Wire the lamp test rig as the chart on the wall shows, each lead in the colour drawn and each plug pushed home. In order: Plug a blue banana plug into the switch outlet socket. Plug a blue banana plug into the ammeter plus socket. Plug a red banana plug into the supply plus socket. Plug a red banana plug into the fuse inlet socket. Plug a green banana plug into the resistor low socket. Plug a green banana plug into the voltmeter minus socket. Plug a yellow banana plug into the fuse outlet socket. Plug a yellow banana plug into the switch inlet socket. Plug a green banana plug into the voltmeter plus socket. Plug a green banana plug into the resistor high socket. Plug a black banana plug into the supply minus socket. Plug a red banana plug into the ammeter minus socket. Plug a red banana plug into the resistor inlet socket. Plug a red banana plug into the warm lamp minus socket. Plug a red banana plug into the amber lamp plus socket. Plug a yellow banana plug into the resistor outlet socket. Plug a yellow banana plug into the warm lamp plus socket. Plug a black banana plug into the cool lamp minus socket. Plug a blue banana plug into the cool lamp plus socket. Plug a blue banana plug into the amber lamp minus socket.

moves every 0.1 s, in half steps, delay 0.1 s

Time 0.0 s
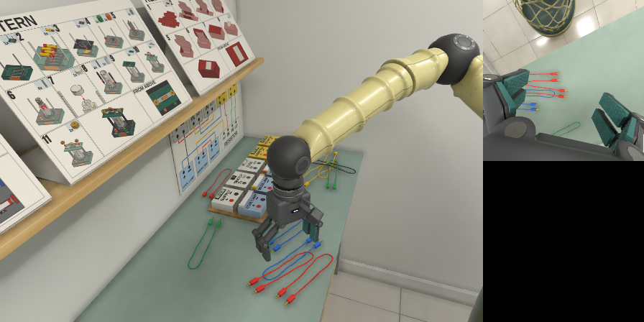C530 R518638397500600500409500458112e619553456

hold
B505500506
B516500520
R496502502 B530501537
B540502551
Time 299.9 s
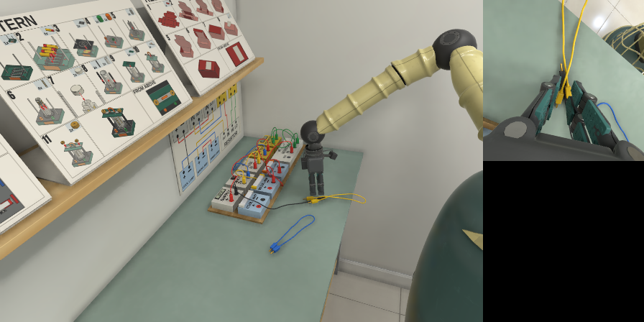C530 R560689522509599490489491401022e651562511

R500508498496500500500
R500508498
R500510498
R500510498
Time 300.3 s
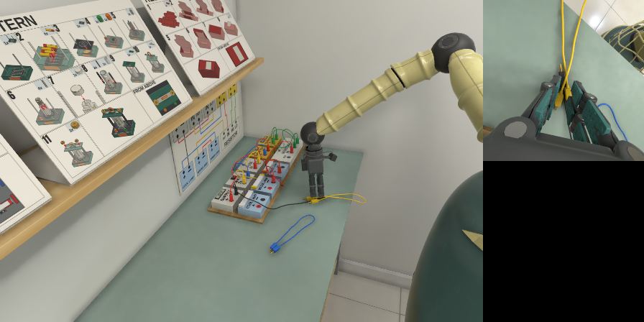C530 R560691522509599487489488401022e652565513

R500510498
R500510498
R502510500
R502510500
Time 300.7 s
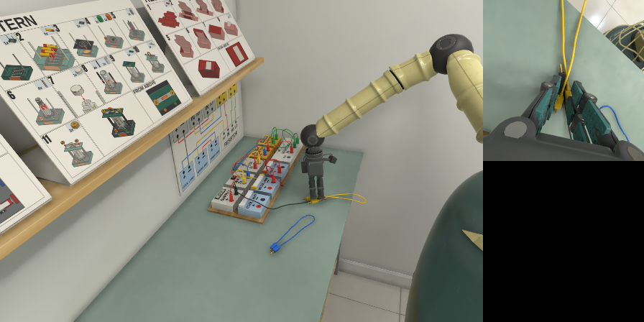C530 R560693522509599487489488401022e651565513

R500510498
R500500498
hold
R500500500
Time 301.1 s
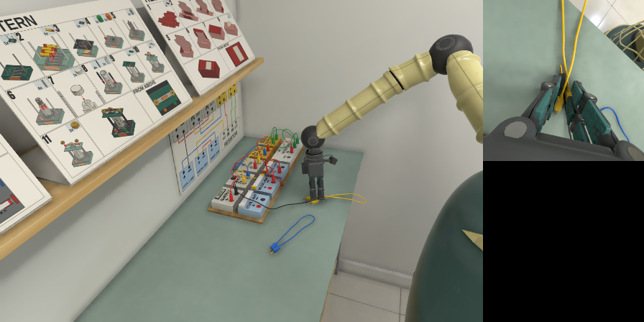C530 R560694522509599487489488401022e651566513

hold
hold
hold
R500500500500500500478
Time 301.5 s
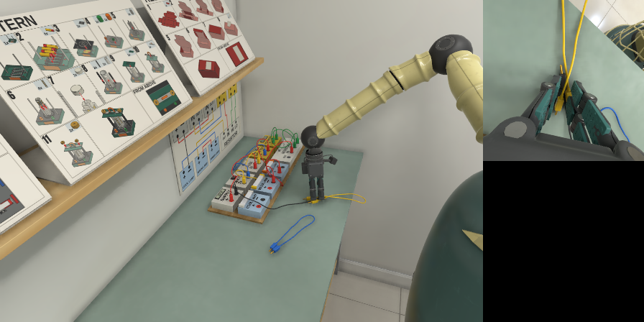C530 R560694522509599487489488401022e651566513

hold
hold
hold
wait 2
R498482500
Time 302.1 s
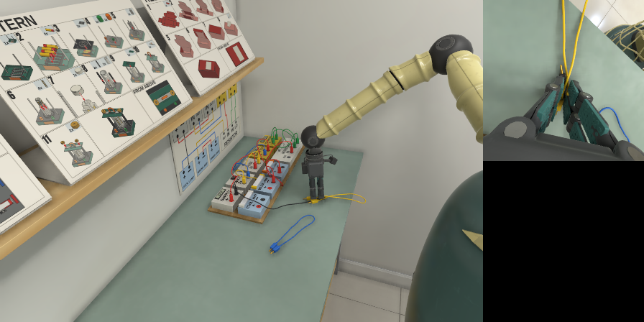C530 R560694522509599487489487401011e651566513

R498460500
R498432496500504500500
R499408492500510500500e530458479
R501388490500518500500e539450472
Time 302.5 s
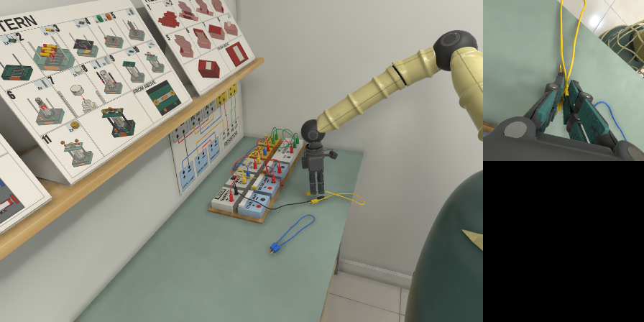C530 R560683522508599487487488402011e655559510

R504378485500526498500e543444465
R506374481500534498500e542442461
R504372479500540498500e542438455
R502372478498544498500e537438452
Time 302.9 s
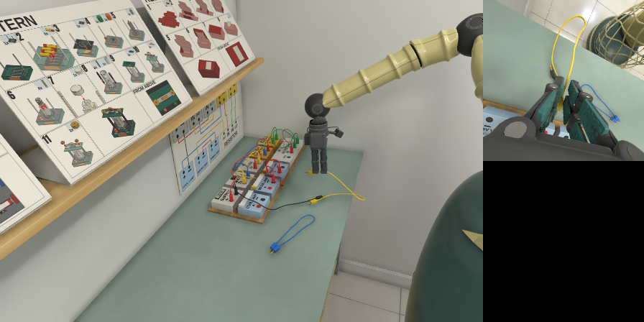C530 R561657519505599486466488407011e665546501

R502370478498544500500e535442450
R502370480498544500500e535442448
R504370479500544498500e531444446
R504374477500544498500e526446445
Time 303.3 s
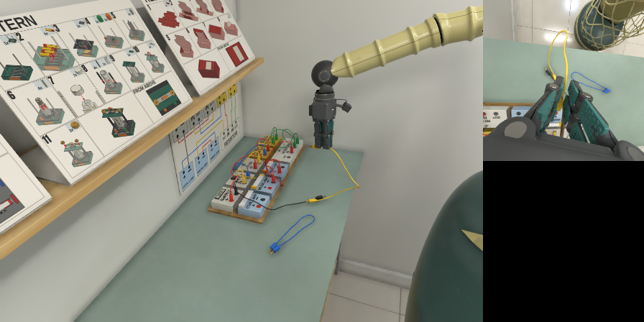C530 R562632514500599484440487421011e671536492

R504378479498544498500e522448443
R505376487496544496500e514452444
R508372495493544495500e507456449
R512368503487542491500e499462456
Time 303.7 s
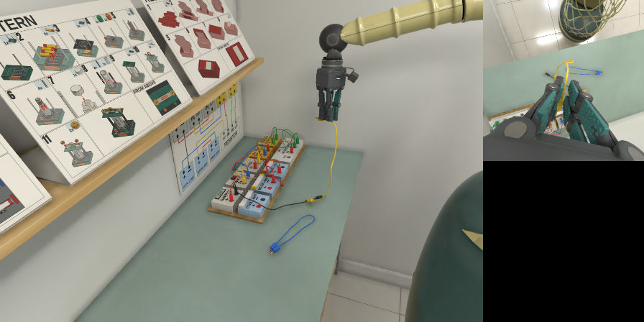C530 R564601510496599483415488449011e677522477

R517370512481542490500e490472467
R532390537477542488500e491488487
R549418561471542489500e495504507
R554480577467542491500e503524530
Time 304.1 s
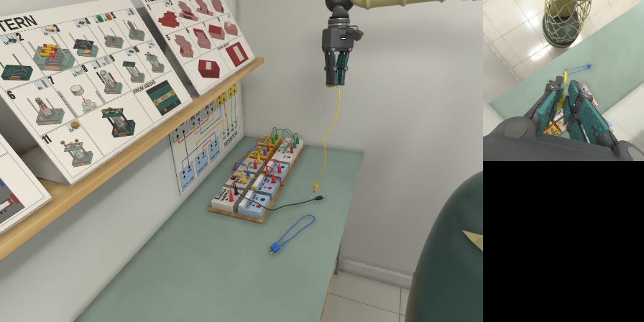C530 R568577514496596473403489476011e677519473

R549542579467542493500e509542547
R531588565467542495500e516550553
R515608545468542499500e520554552
R503616526468542501500e523556548
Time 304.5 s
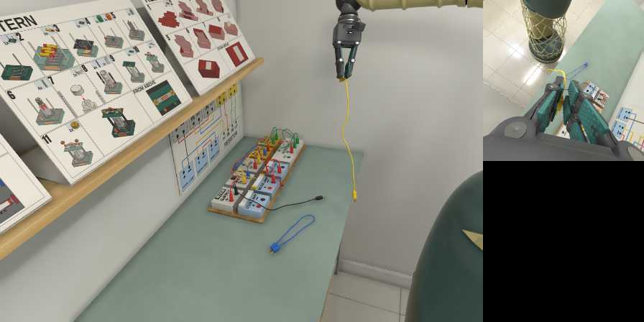C530 R578582530488587452401492511011e679526482

R494618521470542505500e527558545
R487618528471544509500e529564549
R482618536471544511500e528572551
R475614545471542515500
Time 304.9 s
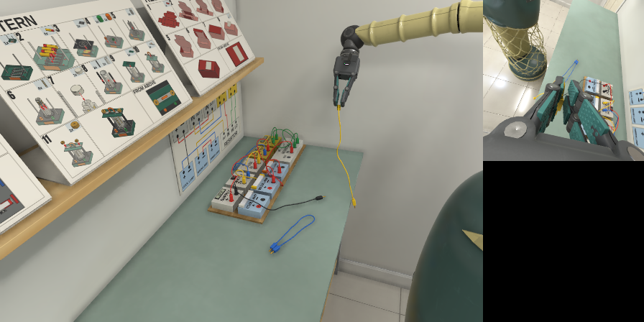C530 R577608536468573440410496543011e683539492

R468608556474542517500
R457596571476544521500
R451586584478544522500
R445574592478544524500
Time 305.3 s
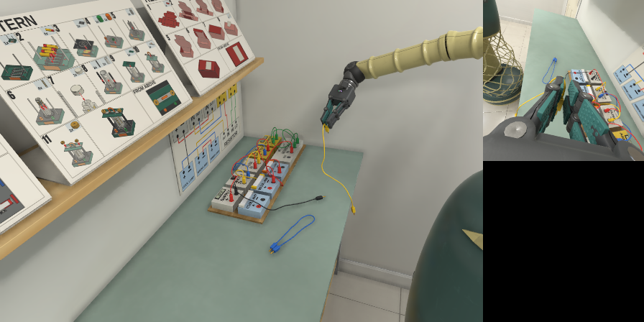C530 R569634550438552441431499572011e684562507

R440562597481544526500e491596545
R440554595485544528500
R441552593487544528500
R445558584489544529500
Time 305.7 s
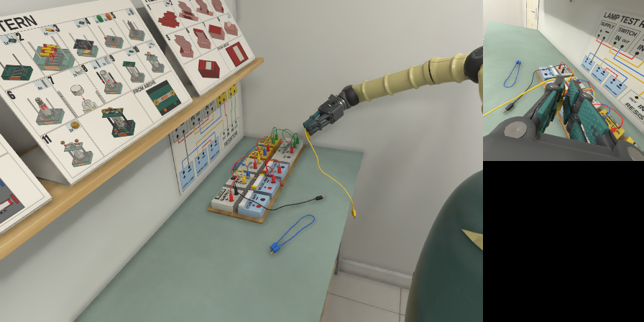C530 R556648571414530458456500590011e679582517

R450568576491542529500
R462574560495536525500e488586521
R475576545496528521500
R483570526499520514500
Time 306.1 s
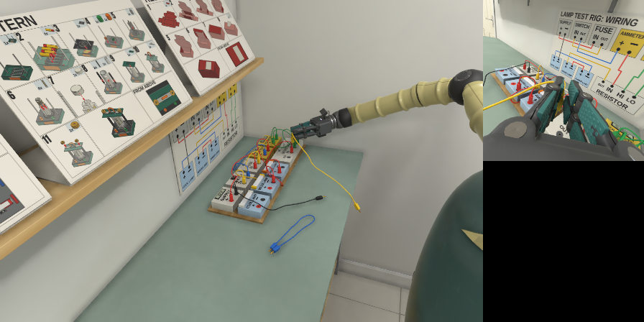C530 R546663587402511481481501598011e676601522

R491560513501512508500
R496544504
R498530500
R500514498
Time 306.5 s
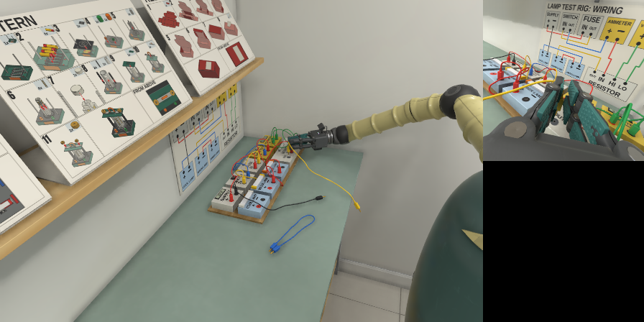C530 R545674590401505488488501599011e674609523

R500502498
hold
hold
hold
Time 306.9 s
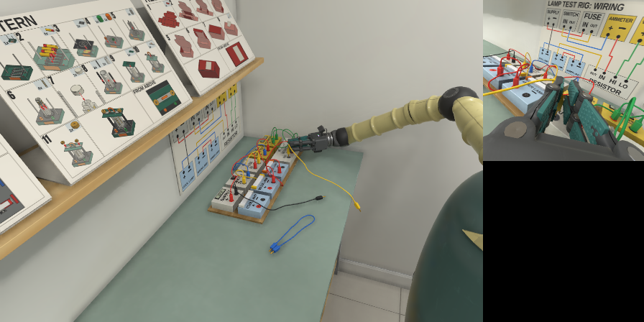C530 R545677590401505488488500599011e674610523

R500480498
R500458500
R500432504
R499416506
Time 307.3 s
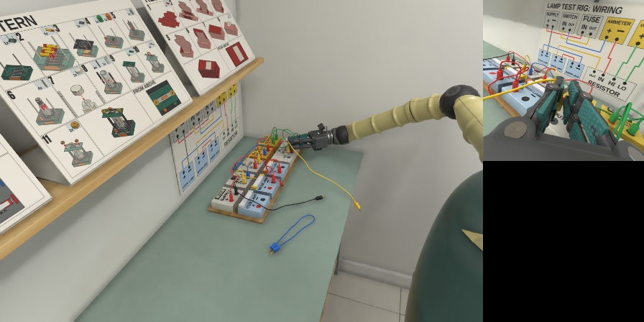C530 R545672590401505488488501599011e675607523

R493408511
R485406514
R482408520
R482414524
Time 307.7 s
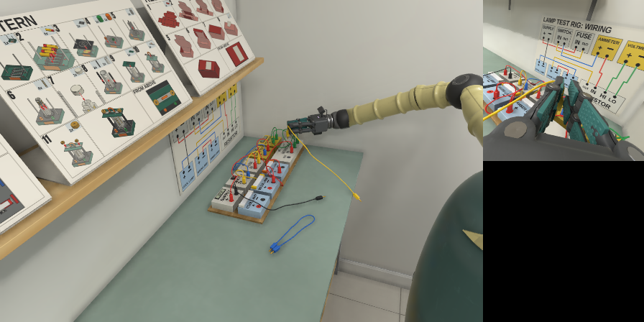C530 R544653592401505488488500599011e676597521

R486424522
R490436517
R493454513
R497472506
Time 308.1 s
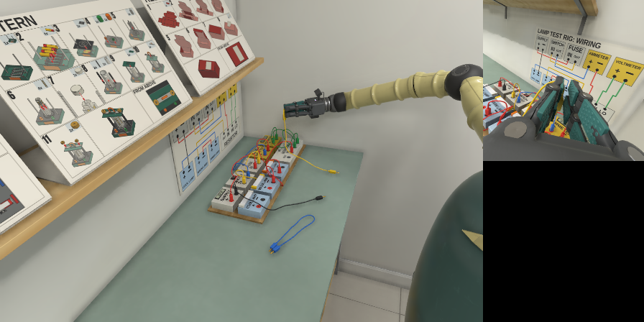C530 R541635598401506488488500599011e672589520

R500502498
R505530489
R510560481
R513578474
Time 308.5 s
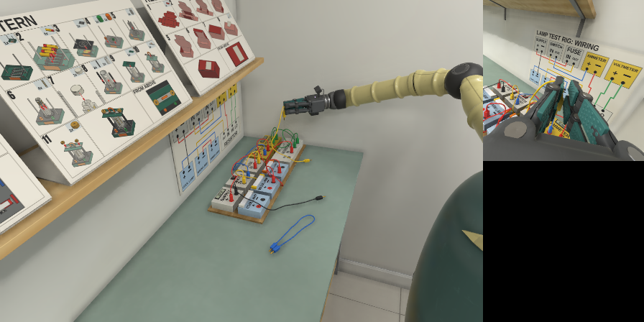C530 R541638597401506488488500599011e674592520

R513590474
R511594475
R508594479
R506590483
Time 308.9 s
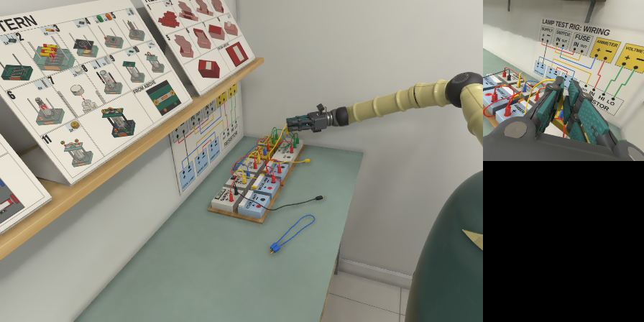C530 R544655592401505488488500599011e676599521

R505574489
R501558494
R500542496
R500528496
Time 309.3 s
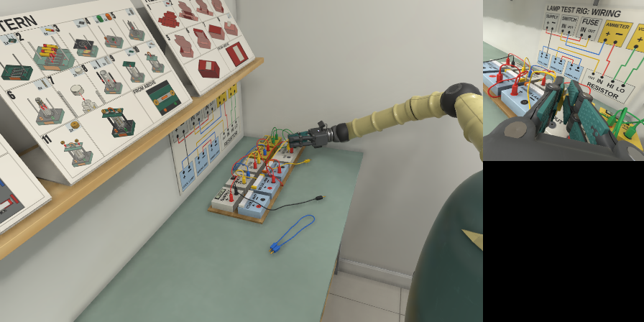C530 R545673590401505488488500599011e674607523

hold
R500502498
hold
hold
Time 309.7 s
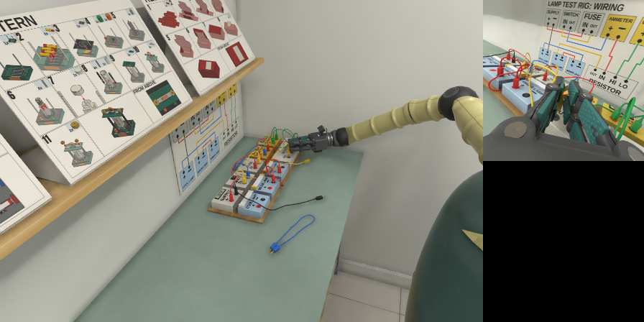C530 R545677590401505488488500599011e673609523

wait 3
R500500500
R500502502
hold
R498502500
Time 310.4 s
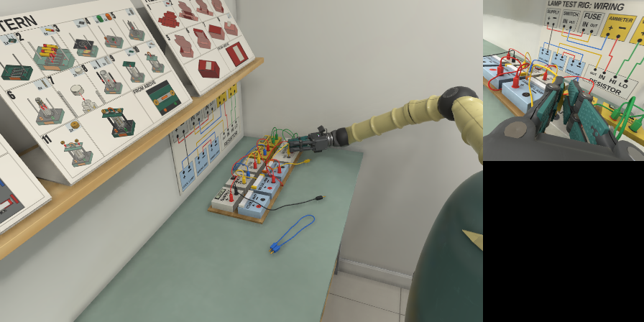C530 R545677590401505488488500599011e673610523

R498502500
R500504498
R500504498
R500504500
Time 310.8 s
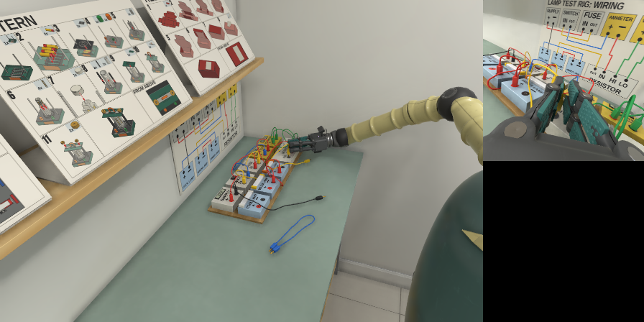C530 R545678590401505488488500599011e673610523

R498506500
R498508500
R498510500
R498512500
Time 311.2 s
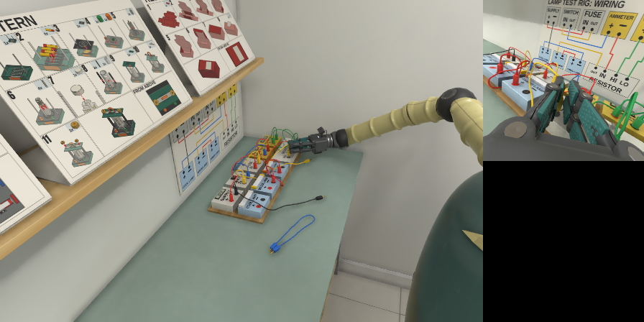C530 R545679590401505488488501599011e672611523

R498512500
R498512500
R498514500
R498516500
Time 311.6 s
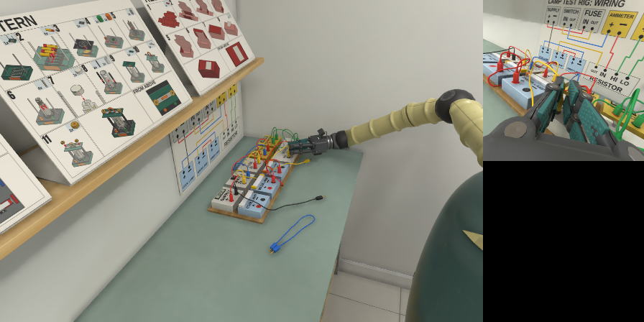C530 R545680590401505488488501599011e672612524

R498514500
R498514498
R498516498
R498502500500500500500
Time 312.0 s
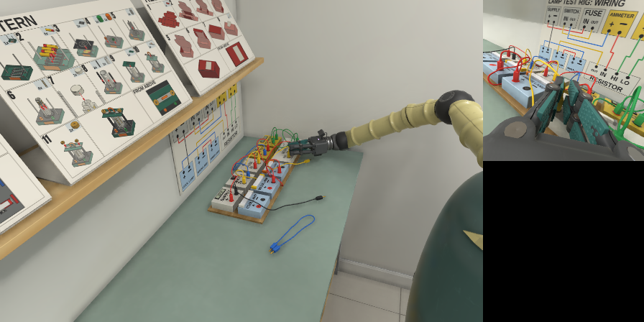C530 R546681590401504488488500599011e671613524

R498502500500500498500
hold
hold
hold
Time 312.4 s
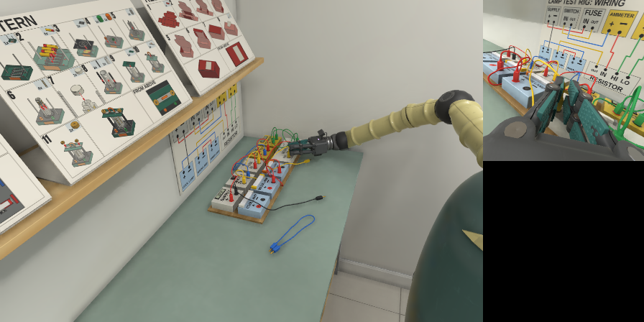C530 R545681590401504488488501599011e672613524

hold
R500500500500500500500
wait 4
R500500498500500500500
hold
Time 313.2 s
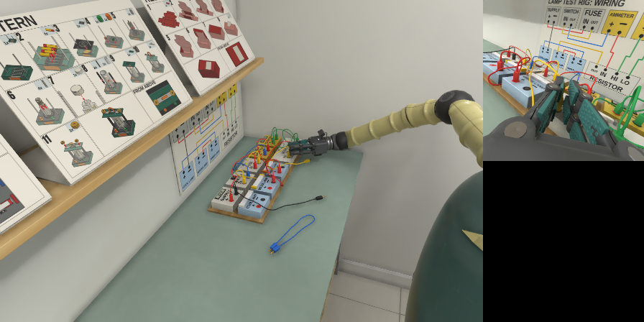C530 R546681590401504488488501599011e672613524

hold
hold
R500500500500500500514
R500500500500500500511
hold
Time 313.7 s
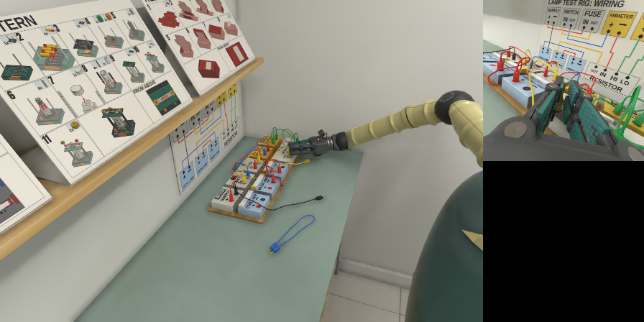C530 R546681590401504488488501599023e672613524

R498496498
R498496498500500498500
R502500498
R510500499502502498500
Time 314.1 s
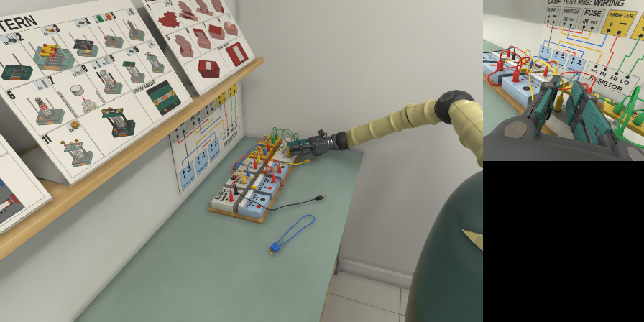C530 R546681590401504488488501599022e672613524

R524494501
R539482504500500498500
R553472506501500492500
R557460508503498486506e547454485
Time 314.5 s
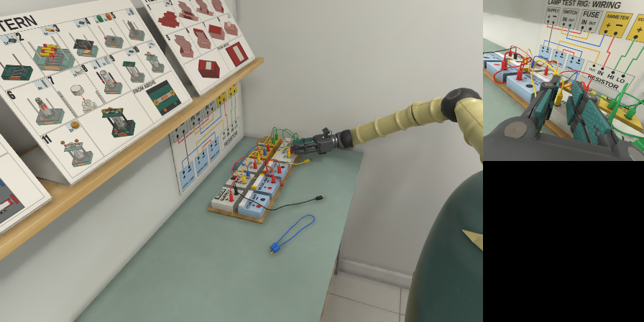C530 R552679591401506489489501599022e676611523

R549440507502498478500e556450480
R534428502503500470500e554442478
R520426500505500467500e530424479
R510436499505498469500
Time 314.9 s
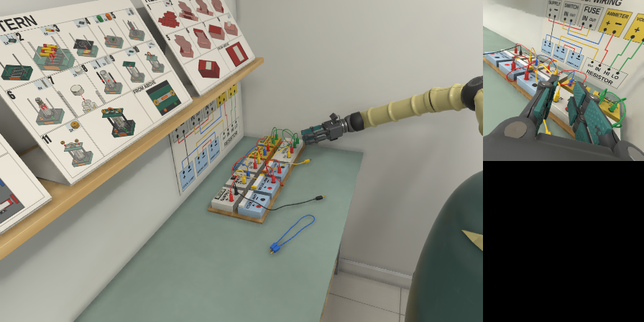C530 R562666592404524489489501599028e688600519

R502458498501498476500
R500476498500500484500
R500488500
hold
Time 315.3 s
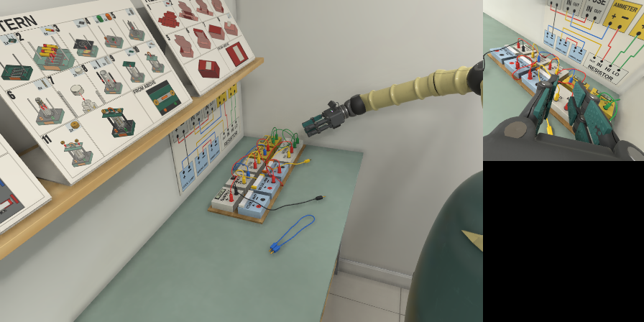C530 R563658592408539490489501599028e687586516

hold
hold
hold
hold
